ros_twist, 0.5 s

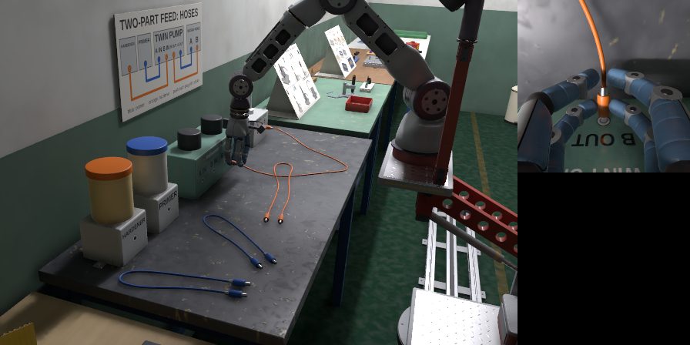R 824 203 58, 3 1 -100, -1 100 1, 6, tips 18 -11 147, 18 11 147, -18 13 147, -18 -14 148. Base. Camera 280 1584 654, 29 -87 -39, -94 -33 4

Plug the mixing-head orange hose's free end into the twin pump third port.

twist: {linear: {x: 0.001, y: 0.001, z: 0.000}, angular: {x: 0.00, y: 0.00, z: 0.00}}
gripper: {position: 0.007}
thumb: {thumb_x: 0.000, thumb_y: 0.000, thumb_z: 0.000}
index: {index_x: 0.000, index_y: 0.000, index_z: 0.000}
middle: {middle_x: 0.000, middle_y: -0.003, middle_z: 0.000}
ring: {ring_x: 0.000, ring_y: 0.005, ring_z: -0.002}
cmd_vel: {linear: {x: 0.000, y: 0.000}, angular: {z: 0.000}}
